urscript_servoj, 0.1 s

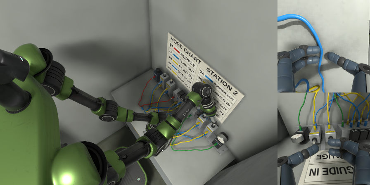R joints -10 37 71 -42 -106 -91, 685 -188 290, 9 0 -100, 0 100 0, 18, tips 0 -18 130, 12 16 131, -12 17 131. L joints -32 22 47 6 -106 10, 429 -11 3, 3 -1 -100, -93 38 -3, 15, tips 0 16 129, 12 -16 131, -12 -16 130. Torso joints 802. Base. Camera 212 -380 1277, 22 48 -85, 83 -54 -10
servoj([-0.1768, 0.6377, 1.2441, -0.7359, -1.8512, -1.5858]) # right
rq_move(219) # right
set_thumb([0.000, -0.018, 0.130]) # right
set_index([0.012, 0.016, 0.131]) # right
set_middle([-0.012, 0.017, 0.131]) # right
servoj([-0.5638, 0.3767, 0.8222, 0.1114, -1.8508, 0.1749]) # left
rq_move(225) # left
set_thumb([0.000, 0.016, 0.129]) # left
set_index([0.012, -0.016, 0.131]) # left
set_middle([-0.012, -0.016, 0.130]) # left
set_torso([0.802])
set_base([0.000, 0.000, 0.0000])

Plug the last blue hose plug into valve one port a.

servoj([-0.1767, 0.6387, 1.2413, -0.7359, -1.8500, -1.5849]) # right
rq_move(220) # right
set_thumb([0.000, -0.019, 0.130]) # right
set_index([0.012, 0.017, 0.131]) # right
set_middle([-0.012, 0.016, 0.130]) # right
servoj([-0.5408, 0.3043, 0.9313, 0.1126, -1.8869, 0.1786]) # left
rq_move(226) # left
set_index([0.012, -0.015, 0.130]) # left
